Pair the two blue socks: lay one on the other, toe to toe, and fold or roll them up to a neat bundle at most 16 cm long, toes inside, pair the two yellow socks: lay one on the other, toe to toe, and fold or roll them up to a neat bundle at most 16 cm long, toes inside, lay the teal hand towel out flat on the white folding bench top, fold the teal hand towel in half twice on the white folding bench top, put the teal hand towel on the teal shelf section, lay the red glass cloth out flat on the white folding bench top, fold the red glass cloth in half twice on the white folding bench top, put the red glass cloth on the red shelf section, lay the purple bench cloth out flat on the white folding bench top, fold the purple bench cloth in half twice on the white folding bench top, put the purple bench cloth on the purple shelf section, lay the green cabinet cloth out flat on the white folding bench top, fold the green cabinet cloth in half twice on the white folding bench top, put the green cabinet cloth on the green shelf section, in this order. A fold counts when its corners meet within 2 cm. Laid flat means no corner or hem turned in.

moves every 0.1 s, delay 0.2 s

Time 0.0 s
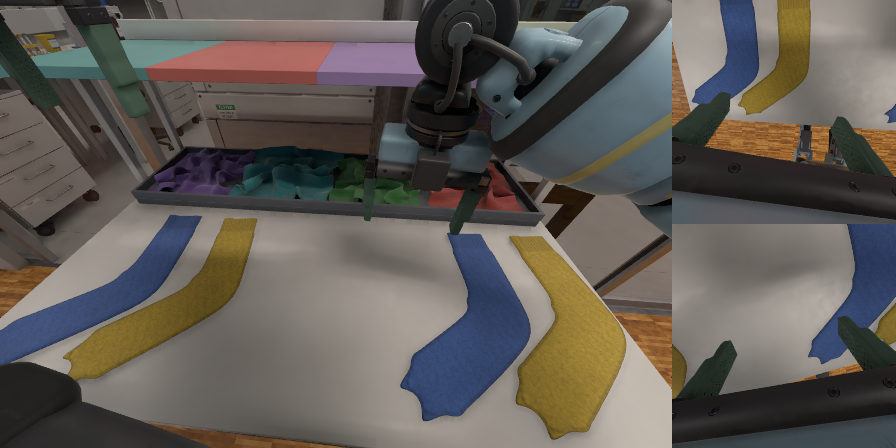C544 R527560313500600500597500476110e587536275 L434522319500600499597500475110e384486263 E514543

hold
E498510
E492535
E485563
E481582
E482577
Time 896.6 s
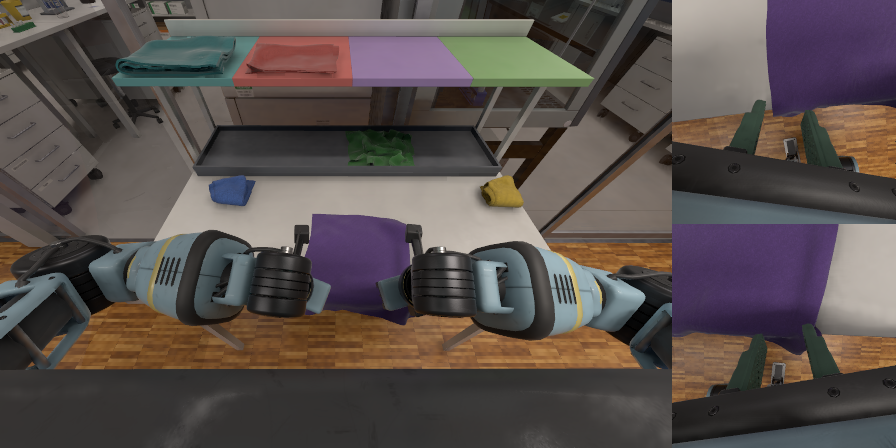C552 R532620302499592538596490527040e609583277 L483619302500593537592515464040e407580289 E500552

R500500500500499500500 L499500500
L500500500
R500500500
hold
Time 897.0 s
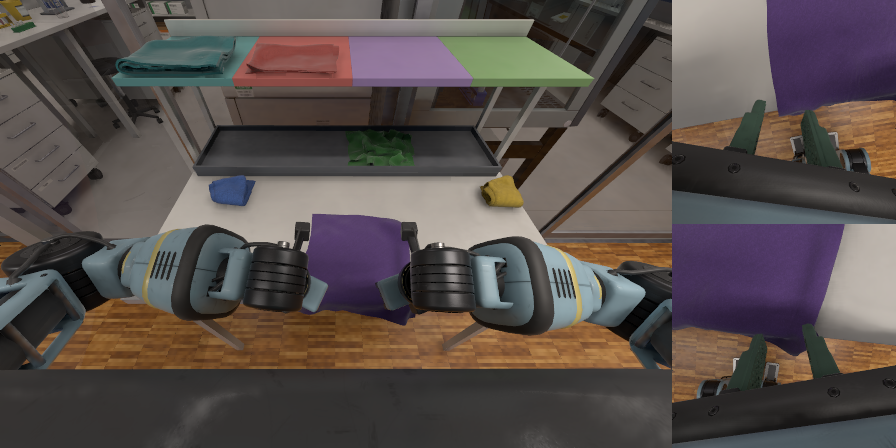C552 R532619302500593537594488532040e608582278 L482619302499593536590516460040e406578289 E500552

hold
B497498500
B489492500
B478483500
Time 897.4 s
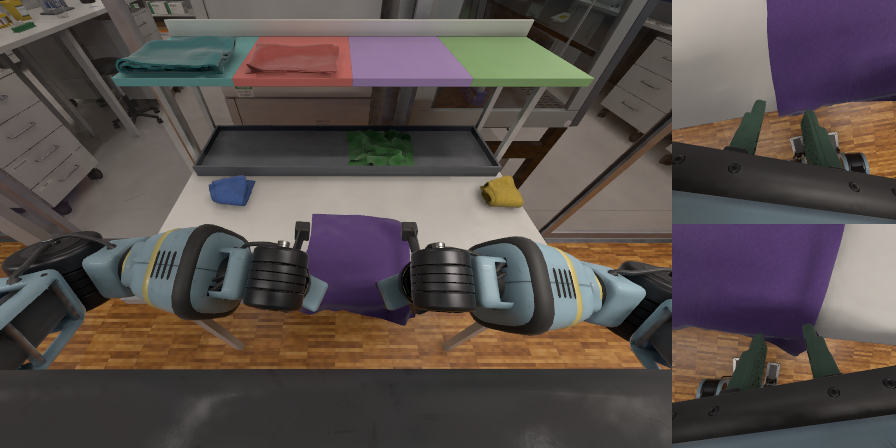C552 R532619302500593537594488532040e608582278 L482619303499593536590516460040e406578289 E500552

B469476501
B464472501
B465473501
B472479500
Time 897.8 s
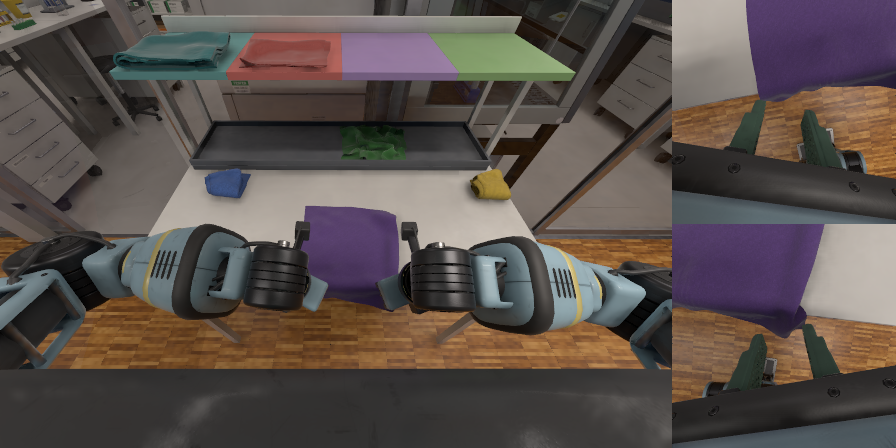C552 R532619302500593537594488531040e607582280 L482619303499593536590516460040e405578291 E500552

B482487500
hold
hold
hold
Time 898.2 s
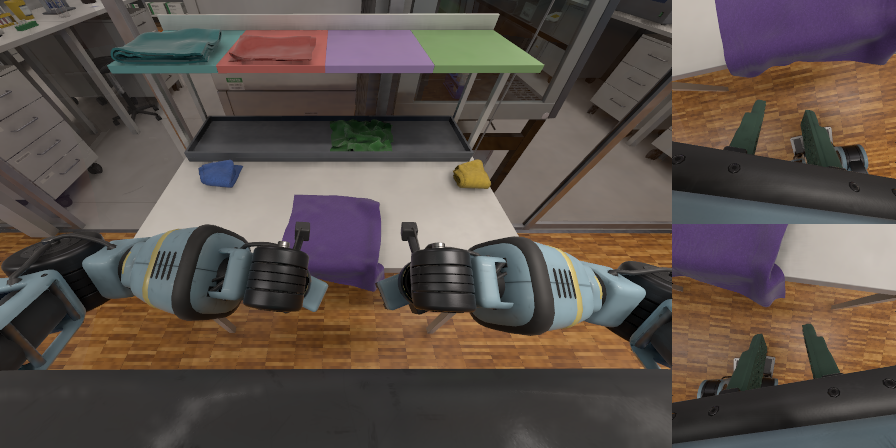C552 R532619303499593538594488531040e608582279 L482619303499593537590517460040e405578291 E500552

hold
hold
hold
hold
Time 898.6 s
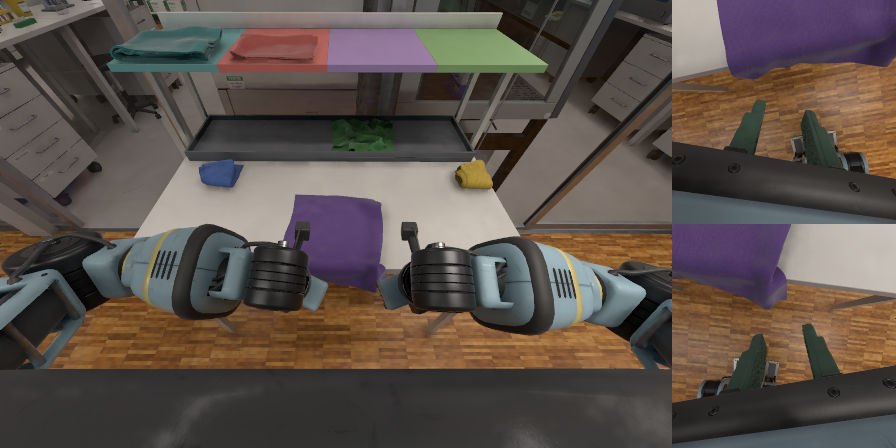C552 R532619302500593537594488531040e608582278 L482619303499593536590516460040e406578289 E500552

R500500500500499500500 L499500501500501500504
R500500500501498499505 L499500500501502501500
R500500500501496498500 L499500500501504502500
R500501500501493497500 L499501500501506502500
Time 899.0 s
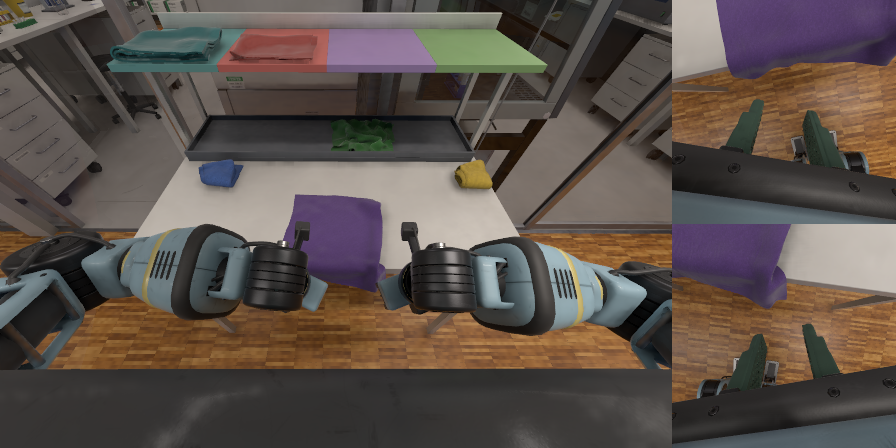C552 R532619302499593538594488532040e609582278 L482619303499593536590517459044e406578289 E500552

R500501500502491496500 L497501500502508503500
R500501500502490496500 L497501500502509504500
R500501500503489495500 L496501501503511505500
R500501500503487494503 L496501501503512505500
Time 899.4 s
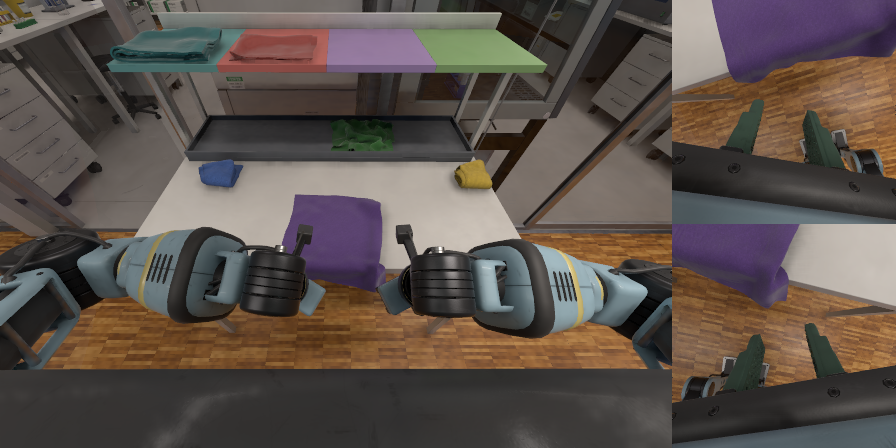C552 R532619302500592540589482542045e609581278 L481619303499592539584521451044e405577289 E500552

R499501500503486494500 L495501500503513505500
R500501500503485494500 L496501500503514506504
R500501500504484493497 L496502500504515506500
R500502500504484493500 L495502500504515506500
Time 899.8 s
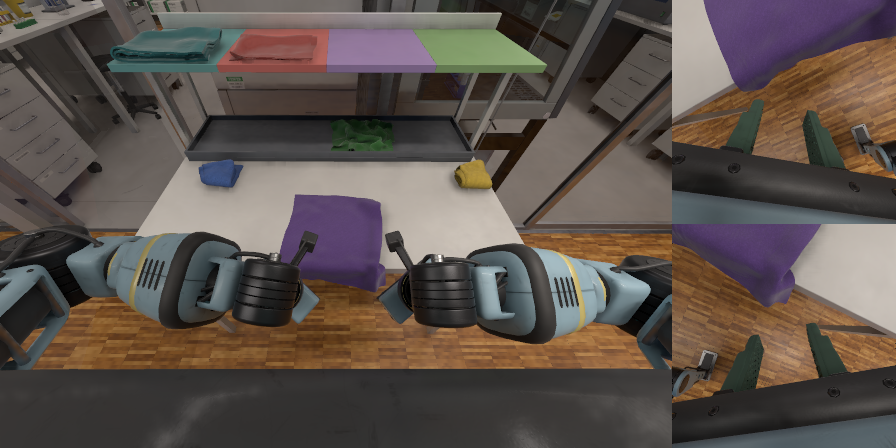C552 R532620302499590544577473557048e609579279 L479620303500590543572530437044e403574289 E500552

R499503500504484492500e502492503 L494502500504516506500e493490501
R499502500505483492500e502491503 L495502500504516507500e493489501
R499501500505483493500e503492502 L495503500504516507500e493491500
R500502499504484493500 L495503500504515506500
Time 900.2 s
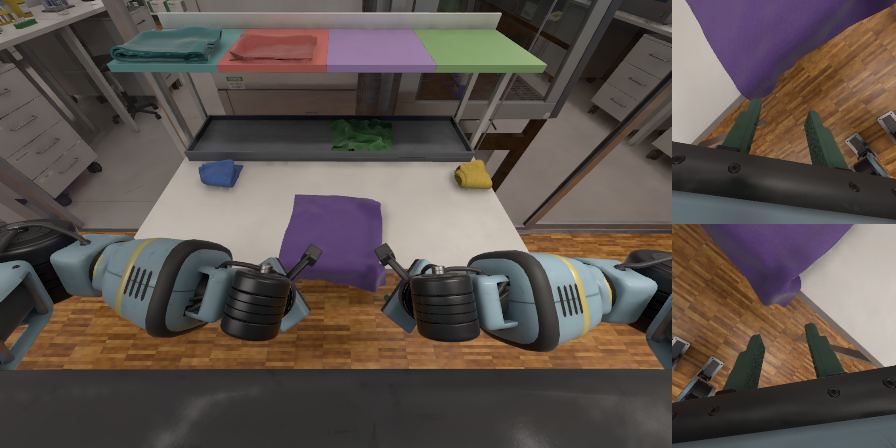C552 R532621302498587549557461572045e610577280 L477620303502588548552540425048e400571290 E500552

R500503499504484493505 L495503499505515506500
R499502500505484493503 L496502500505515506500
R499502500505485493500 L496502500505514506500
R499503499505487494500 L496502500505513505500
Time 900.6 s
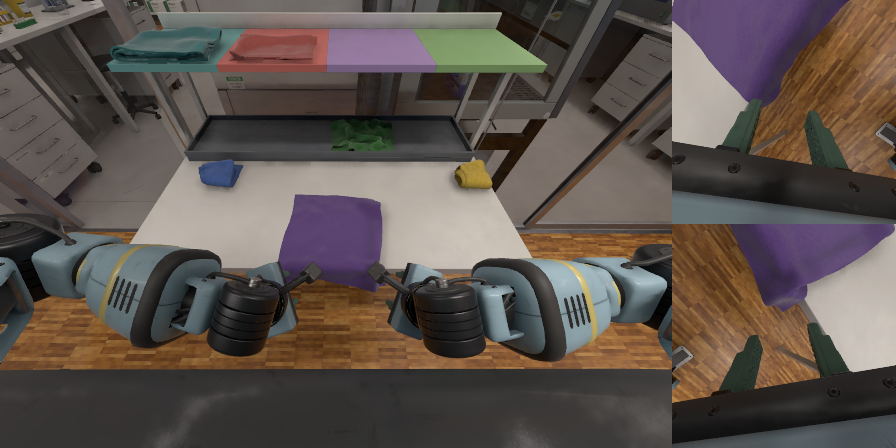C552 R532622302494584554534451580049e611574280 L475621302506584553530550418048e397568289 E500552

R499503499504488495500 L495503500504511505500
R499502500504489495500 L495503501504510504505
R499502500505490496500 L496502501505509503500
R499503499505492497505 L496503500505508503500
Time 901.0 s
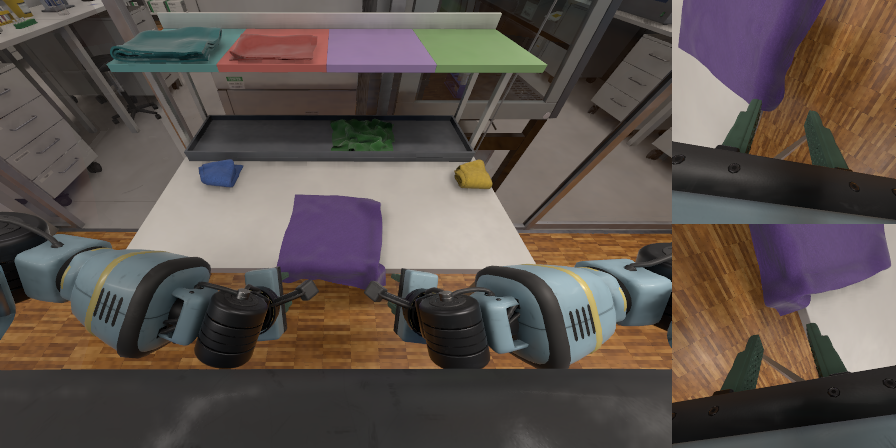C552 R531623302491581558513443581048e612572280 L474623303509581558510557418048e394565288 E500552

R500503499505494498500 L496503500505506502497e496497498
R500503499505496499500 L497503500505504500500
R500503500505497500500 L498503501505502500503
R500503500505498501504 L497503501505501500506
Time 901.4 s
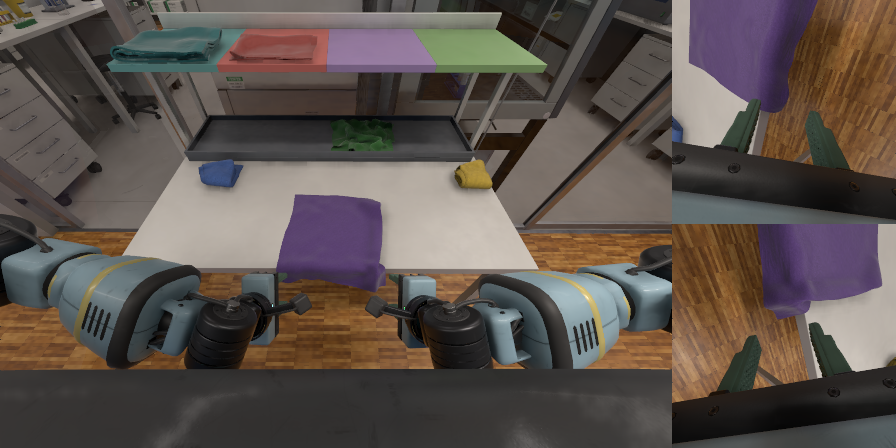C552 R531624301487577563501437577053e613572279 L472624303513577563500563422050e391564286 E500552

R500504500506499501500 L497503502506501499500
R500504500507499501503e499505498 L497504501507501499500
R500504500507499501500e499505498 L497504501507501499500
R500504500507499501504e500507496 L497504501507501499505
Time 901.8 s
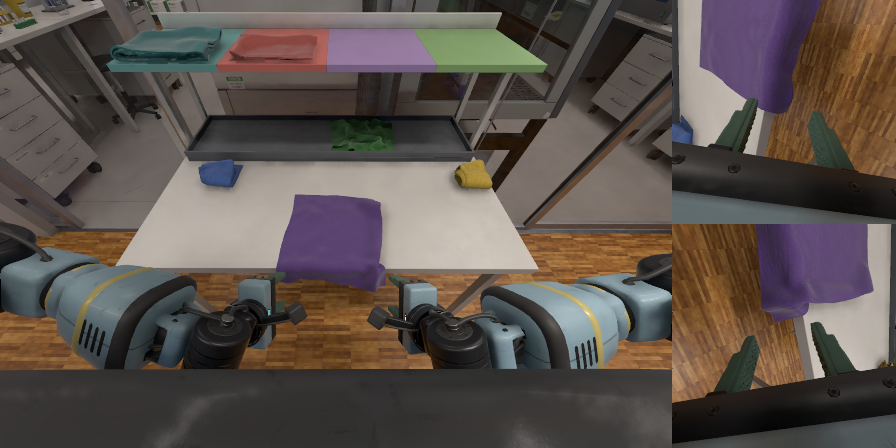C552 R531625301485571569500430572060e614574277 L471625303515571568499569428056e390566285 E500552

R500505499508499501500e500508494 L497504501508501499500
R500505499508499501503 L497505501508501499503
R500505499508499501500 L498505501508501499500
R500506499508499501503 L498505501508501499500
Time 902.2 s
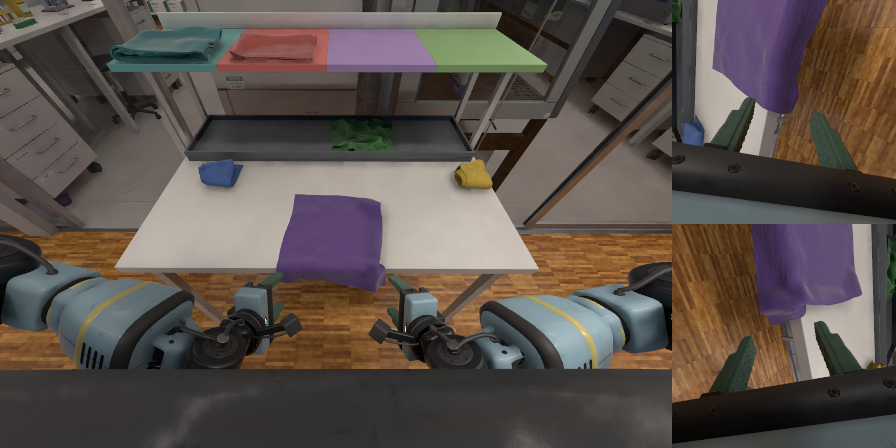C552 R531627301483563576500423563067e614577276 L469627304517563576499577436064e388569283 E500552

R500505500508499501500 L498505501508501499500
R500506499507499501504 L498505501507501499505
R500506499507499501500 L499505501506501499500
R500506500506500500503 L499505501506501499500e499511493
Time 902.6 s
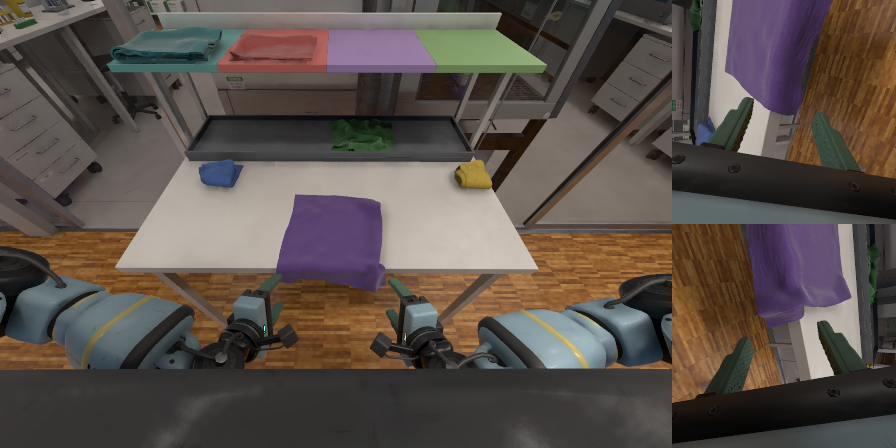C552 R531630301481553583500416554074e614581274 L469629304519553582499584446069e388573280 E500552

R500506501505500500500 L500506501506501500500e500511493
R500507501505499500500 L500507500505500500503
R499508502505499501500 L500506502505500499500
R499511503504500501505 L500508502504500499500e500510494
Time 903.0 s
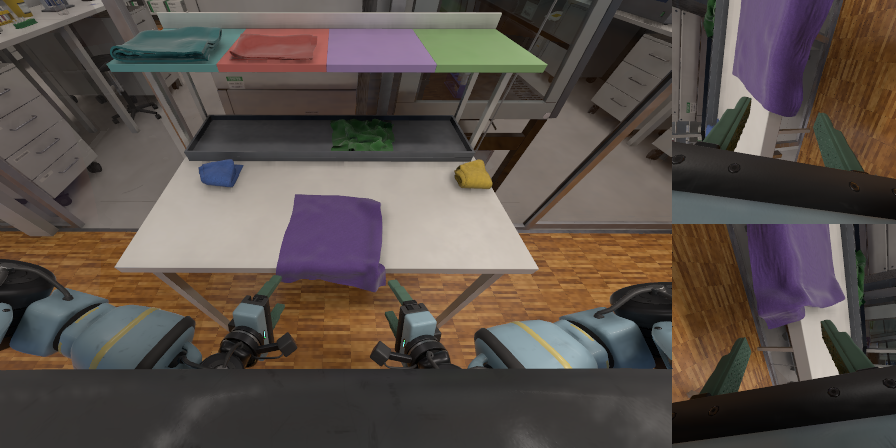C552 R531632301480546587500411547077e613584272 L468632305521546586499588453072e388577278 E500552

R499511505504500500500 L500509504504500500500e501510494
R499511506504500500503 L500509504504500500500
R499510507504500500500 L501508505504500500500
R499510507504500500500 L500509504504500500505
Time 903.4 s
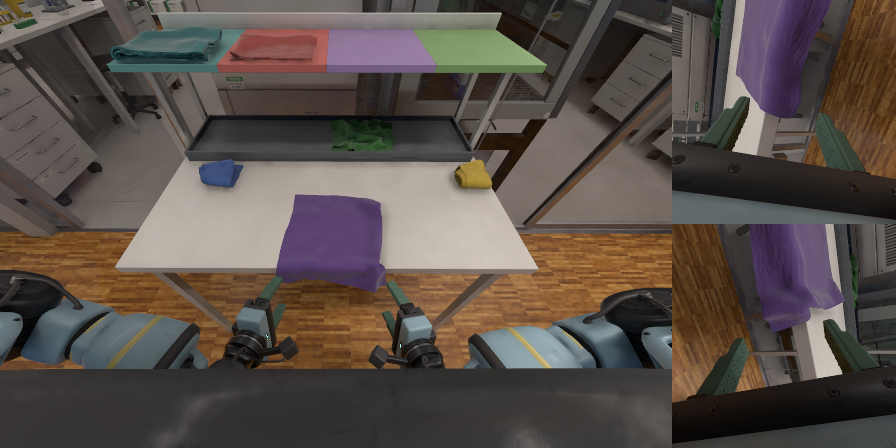C552 R530637303479540590500409540085e612587271 L468635306521540589500591459072e388581276 E500552

R499509506503500499500e494504503 L500508504503500500500
R499508505502500499505e494503503 L500506503503500500500
R500506504502500500500e496502502 L500504503
R500504503e498502500 L500503502
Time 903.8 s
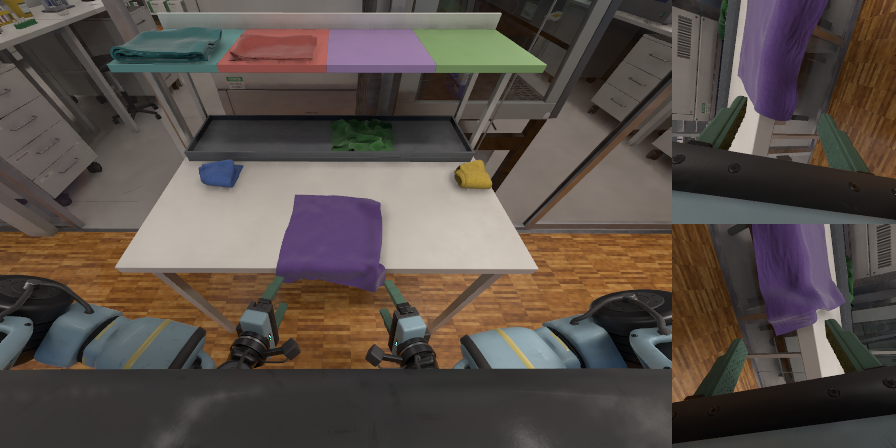C552 R530641305480535591500407536090e610589271 L468639308521535591500593464077e390584275 E500552

hold
L500500501500500500503
hold
L500500500
hold
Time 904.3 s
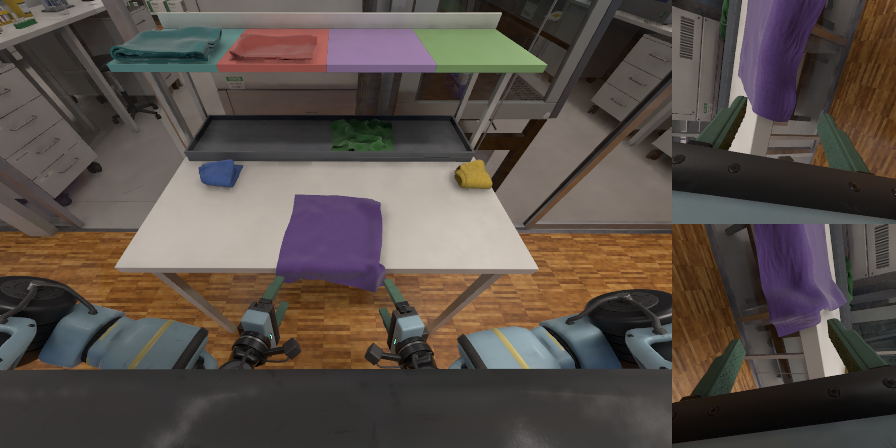C552 R530642306480534592500406534090e609590271 L468640308521534592500594465077e390585275 E500552

L500500500500500500503
L500500500500500500496
hold
hold
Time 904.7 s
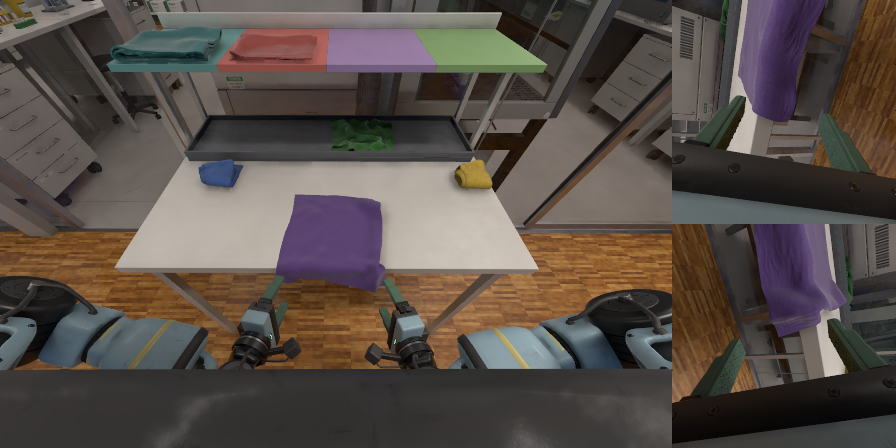C552 R530642306480534592500406534090e609590271 L468640308521534592500594465076e390585275 E500552

hold
R500495496499500500490 L500496498499500500494
R500489492497500500480 L500490495498500500490
R501481489495501500500 L500483492496500501500
R502477487494501500490 L500479491493500501494e493486503
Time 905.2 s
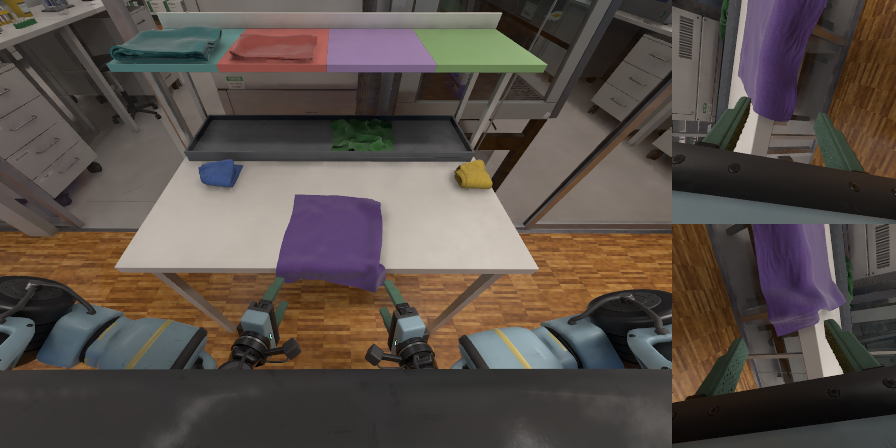C552 R530641305480535592500407536076e609589271 L469638308521535591500593464066e390584275 E500552

R502476487493500500500 L500477492492500500500e493484504
R501477492493500500495 L500479495492500500495e493484504
R500480502492501500500 L500482503492500500500e494484505
R498482513491501500495 L501484513492500500496e496480508
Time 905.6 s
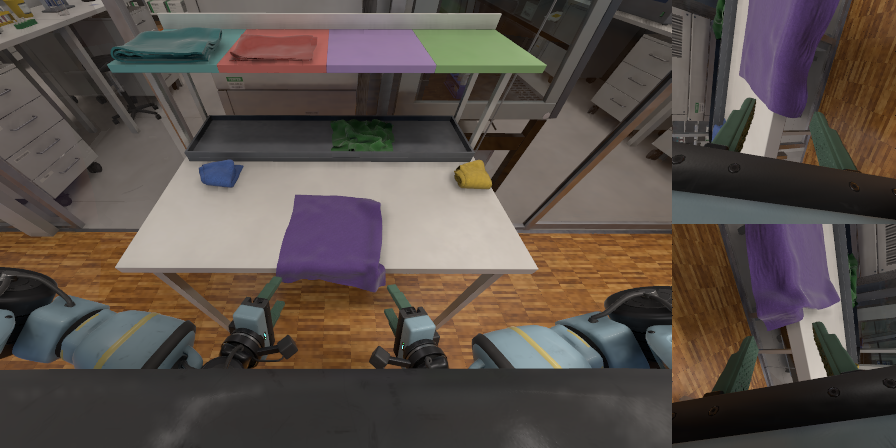C552 R530631300480544588500410544055e612586271 L468630304521544587499589455055e387580276 E500552

R496483524490501500500 L502486523491499501500
R496483534490501499495e499471518 L503486533490499501494
R495486541490501499500e497469519 L504487539489499501500
R494487546489501499495e496470518 L503489543489499501496
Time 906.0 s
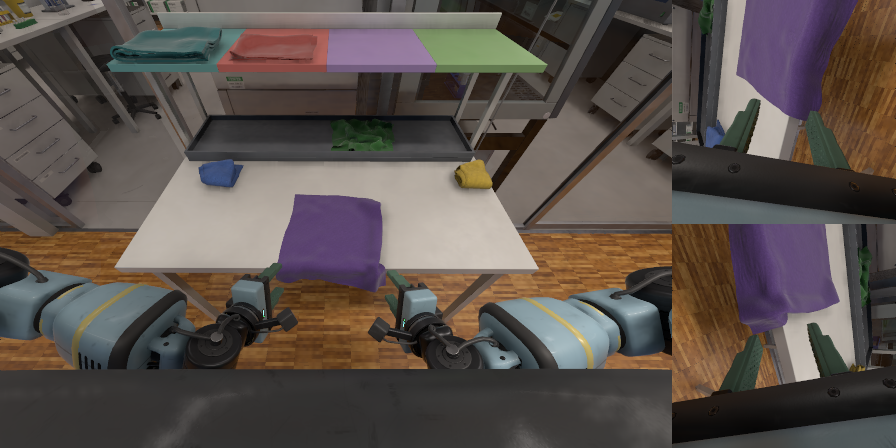C552 R529623307481555581501417556045e614579275 L469623311520555581499583444045e385571279 E500552

R495491545489501499500e495475515 L503493543489499501500
R496494544490500500500e494479513 L503495544490499500500
R496499542491500500500e492483512 L503498544491499500500
R497502542491500500500e489486512 L502502545491500500500
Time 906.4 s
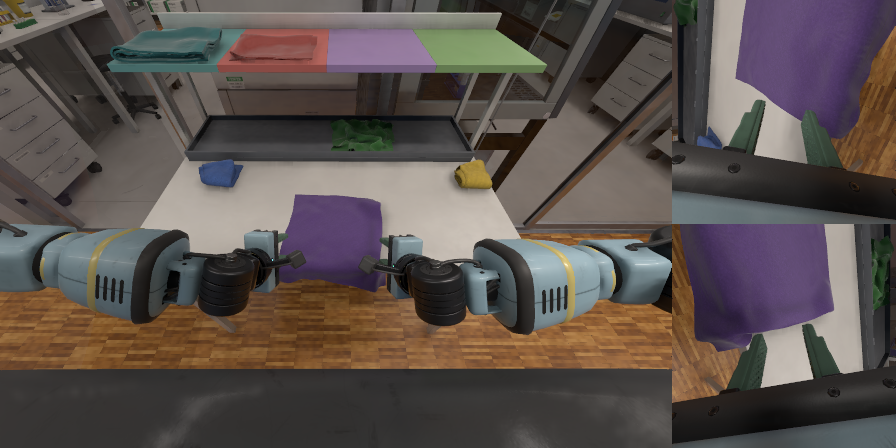C552 R527619326484567572500427568040e612566283 L471619330517568572499573432041e387559285 E500552

R497504544491500500500e487488512 L503504548491500500500
R497507545491500500500e484491513 L503506550491500500500
R497507545491500500500e480492513 L504506551491500500500
R498506543492500500500e479494513 L503507549491500500500
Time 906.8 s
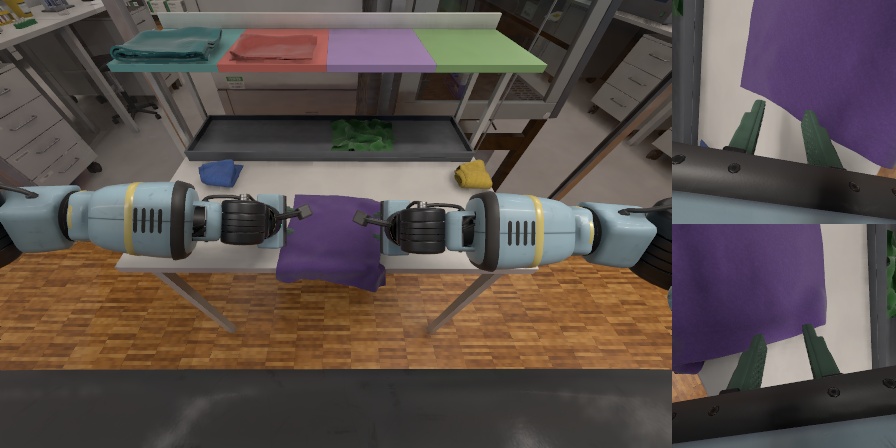C552 R526620345484576562500437578040e608560288 L472620350517577562499563422041e393552290 E500552

R498507541493500501500e477496512 L503507547493500500500
R499510536494500500500 L502510542494500500500
R499506530496500500500 L501508534496500500500
R499509523497500500500 L500511525497500500500
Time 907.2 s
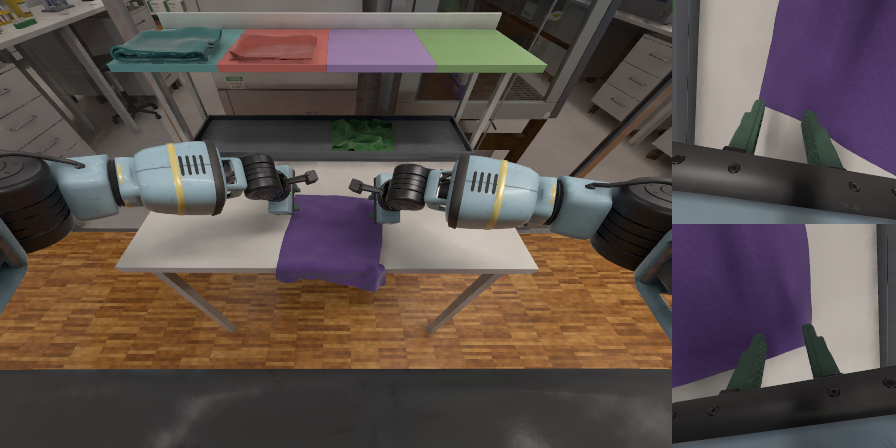C552 R525623364483583553501446584040e598558294 L474623371517583552499553415041e405550297 E500552

R500510517 L500511517
R501511513 L500512512
R501513510 L500514509
R500514508 L500514508
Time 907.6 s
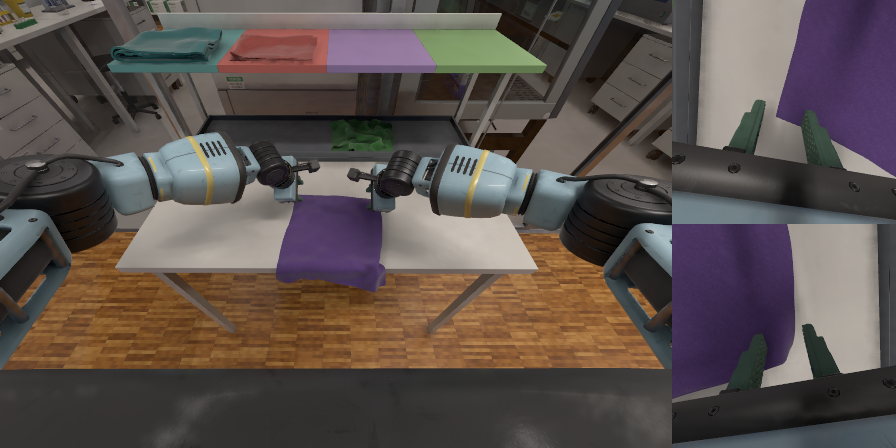C552 R525627373483585550501450586040e591559297 L474627382517585549499550413041e415554300 E500552

R500512506 L500513506
R500508504 L501509504
R500504502
L499504500
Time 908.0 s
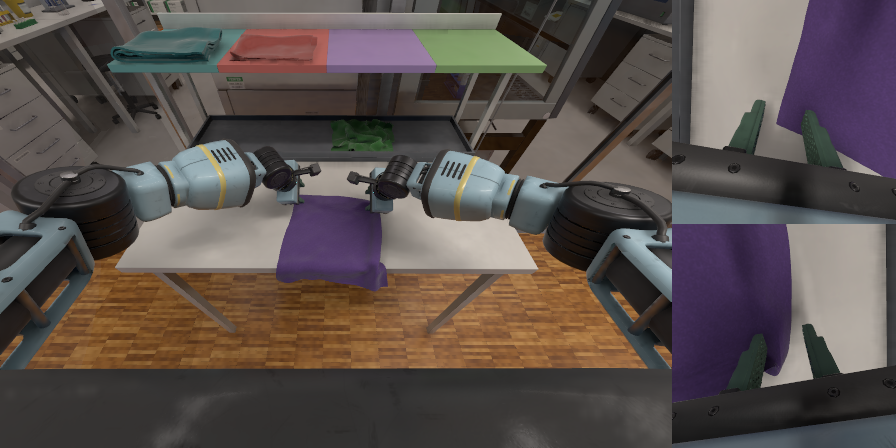C552 R525632377483585550501449586040e587562297 L474632385517585550499550414040e420558300 E500552

hold
hold
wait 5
R500503502 L499504502499500501500
R500504505 L499504504
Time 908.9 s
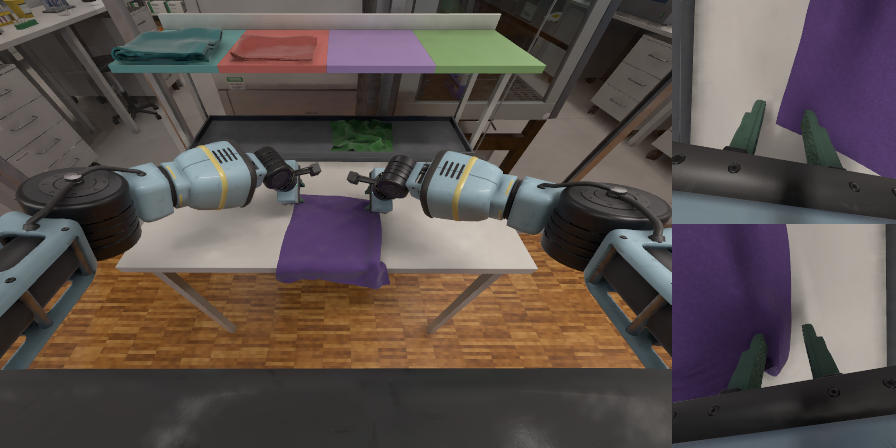C552 R525632377483585550501449586039e586563298 L474632385517585550499551414040e420559301 E500552

R500504509 L500505506
R500505511499500500500 L500506508
R499505513 L500506511
R499506514 L500507512
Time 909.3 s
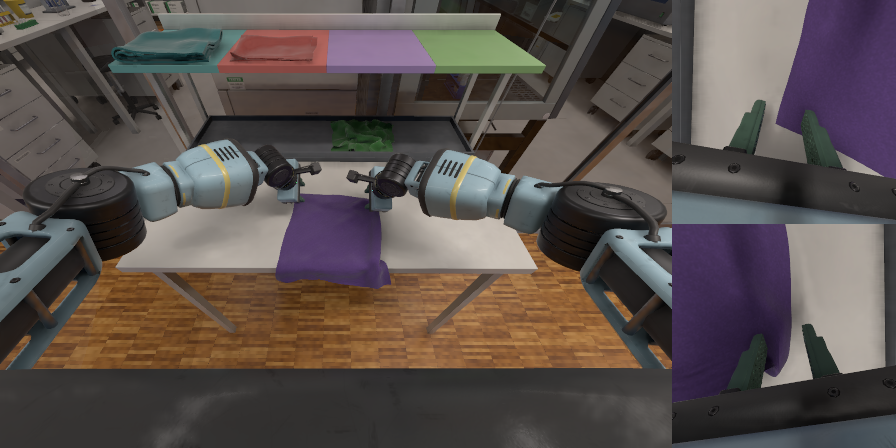C552 R525632379483585550501449586039e585563298 L474632387517586549499550413040e422559301 E500552

R499506513 L499507511
R499507512 L499508509
R500507511 L499508507
R500507508 L499508505
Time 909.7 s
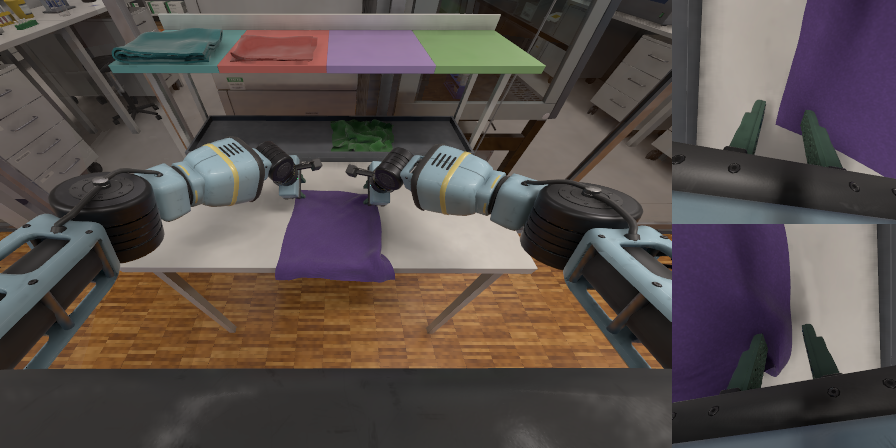C552 R524633384483585549501450587039e579564300 L475633391517586549499550413040e427561302 E500552

L499508504
hold
hold
hold
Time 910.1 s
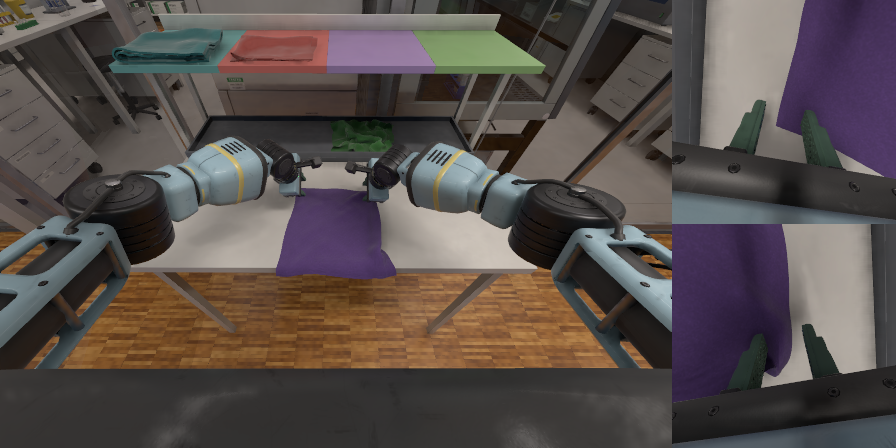C552 R524633387483585549501450587039e576565300 L474633393517586549499550413040e430562302 E500552

R501502501 L499504500
R501496500 L499499499
R501488500500500499500 L498492498
R501481498e508486502 L498486497
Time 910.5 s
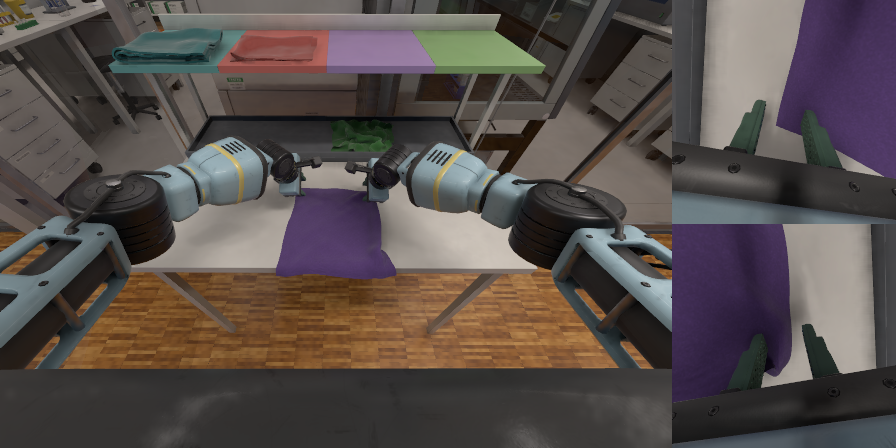C552 R524632387483585549501450587039e576564300 L474632393517586549499550413040e430562302 E500552

R502483494 L499486493
R504491489501499500500 L499492488e482487500
R504495482502499500500 L498494480502500499500e474485497
R505496473503500500500 L497496471503500499500e466486494
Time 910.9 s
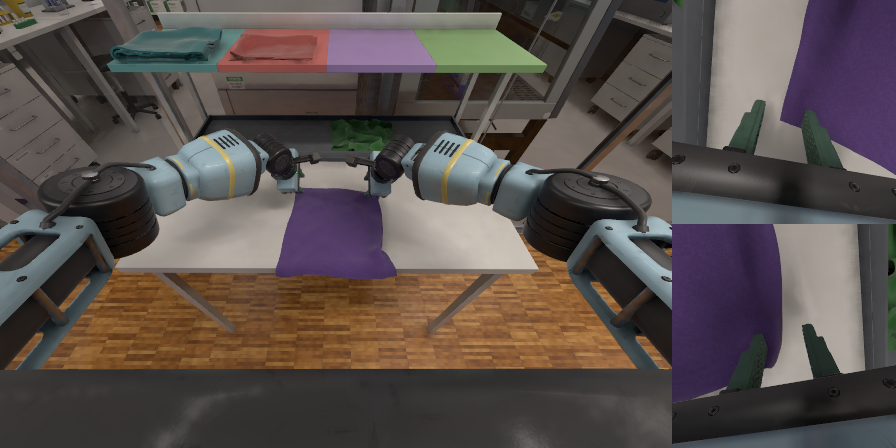C552 R524626385484585549501450587040e580560300 L474628391517586549499550413041e425558301 E500552

R505494464504500501500 L496494463504500499500
R507499457504500500500 L496498455504500500500
R508495455505500500500 L496494452505501500500
R508498452505499501500 L495496449505501499500
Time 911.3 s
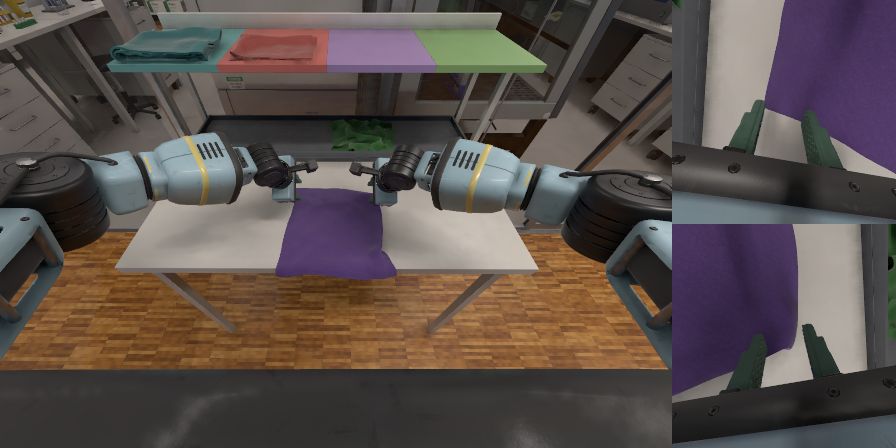C552 R526624374483583553500446584040e593558296 L473625379517583553499553415041e411552299 E500552

R507499451506499501500e529503482 L495498449506500499500
R507499452506500500500 L496498450506500500500
R505499457506500500500 L496499454506501500500
R505501462506500500504 L497501458506501500500e482510486
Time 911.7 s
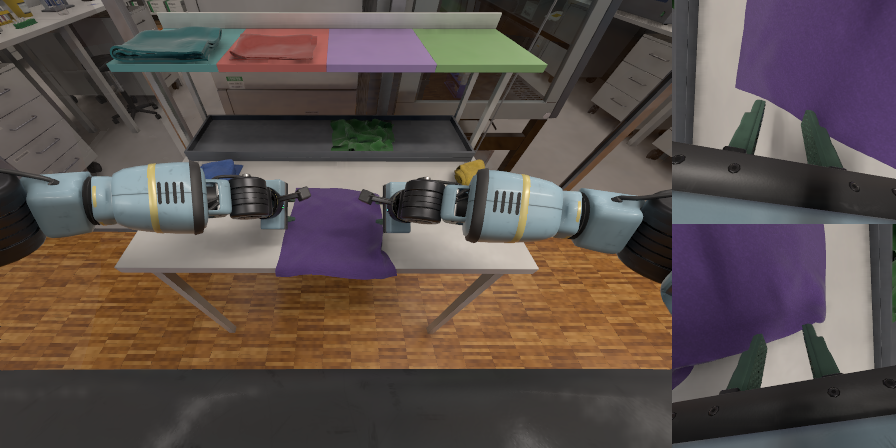C552 R530622354482578560500439579040e607559289 L470623357518578559499561420041e396552292 E500552

R504500465506499500500 L498500462507500500500e486510489
R503502466507499500500 L499501464507500500505e489512489
R504505465508500500500 L498505463507500500500e490517488
R504505466508500501500 L499504465508500499500e492518489
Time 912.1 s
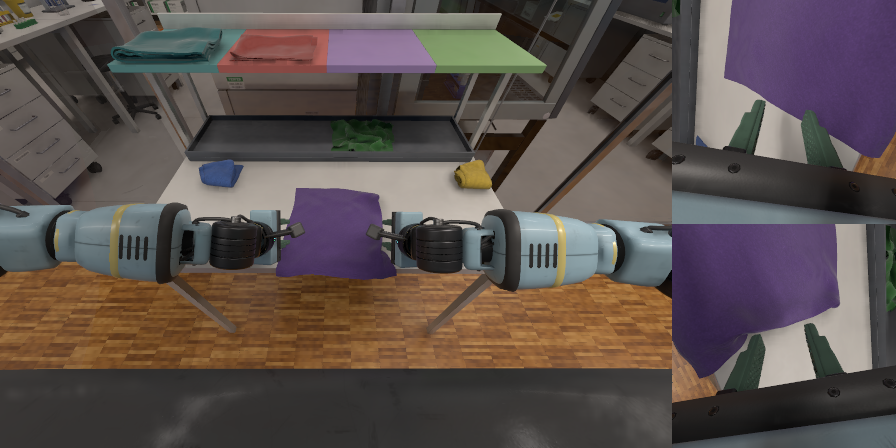C552 R532621337482572567500432573044e615562282 L469623339519572567499568427041e388556286 E500552

R503508467508499501500 L499507465509501499500e495521490
R503508472509499500500 L499506469509501500500
R502510476509500500500 L499508474509500500500
R501511481509500500505 L499509479509500500500
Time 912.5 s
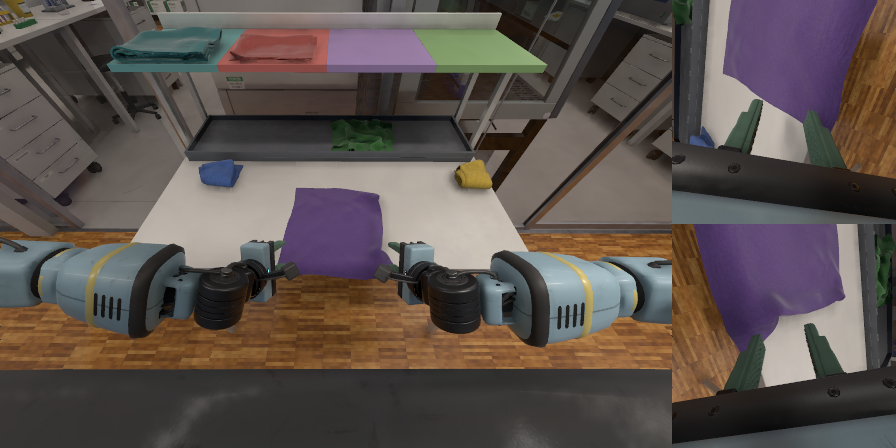C552 R533623322481563575500423564044e619569276 L468624323520563575499577436046e384564281 E500552

R500511488508500500500 L500509486508500500500
R500511493507500500500 L501509493507500500504
R500512497508500500500e496510496 L500512497507500500500
R500515498508499500500e495511496 L500515498508500500500
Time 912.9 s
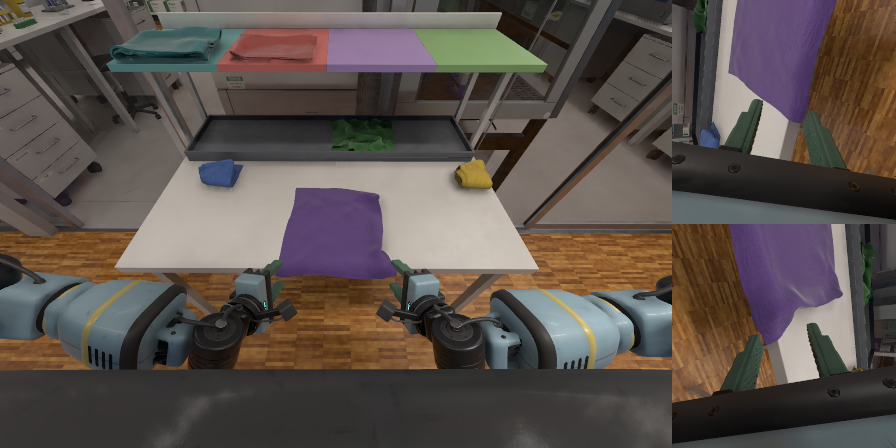C552 R534627313480553583500416554049e619577271 L468627314521553582499584446046e384572277 E500552

R500516499508500500500e495513495 L500516499508500500500
R500517498507500500500e494515495 L500517499508500500500
R500514499507500500500e494512496 L500515500507500500500
R500514499506500500504e495511497 L500515499506500500500
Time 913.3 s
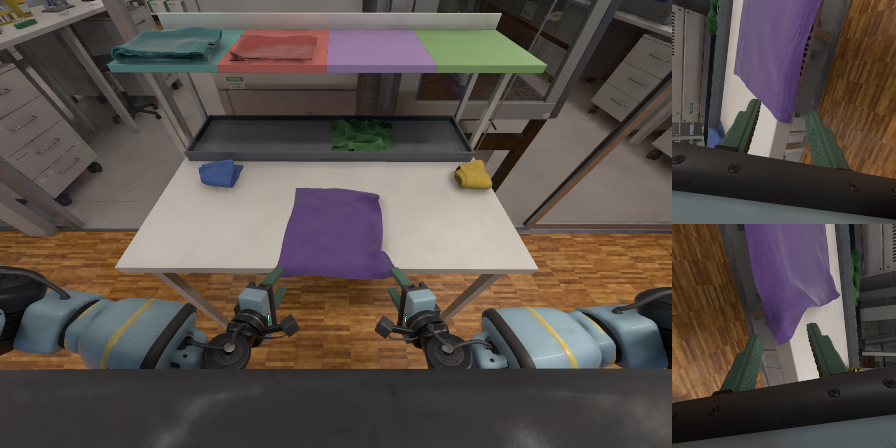C552 R534634312480543588500410544049e617583269 L468634313520544588499590456050e386579276 E500552

R500510500505500500500 L500510500505500500500
R500507500503500500497 L500507499
R500503500 L500503500501500500500
hold
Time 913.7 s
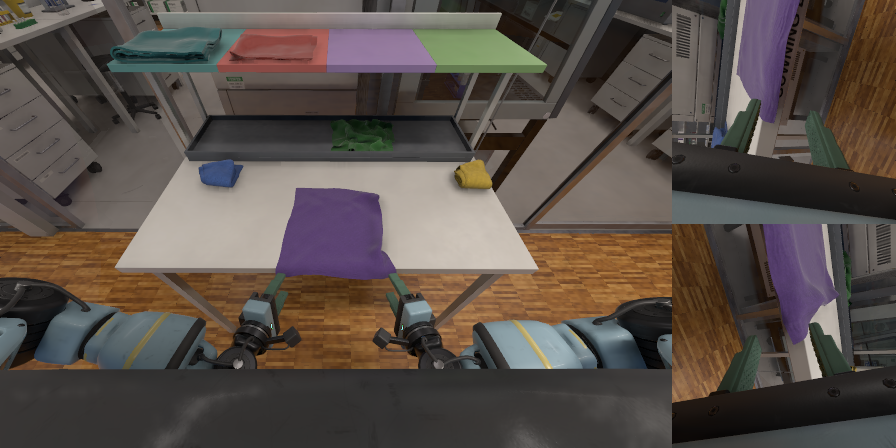C552 R534639312480535592500406535053e615587268 L468639313520535591499593464050e389584274 E500552

hold
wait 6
L499500501
hold
hold
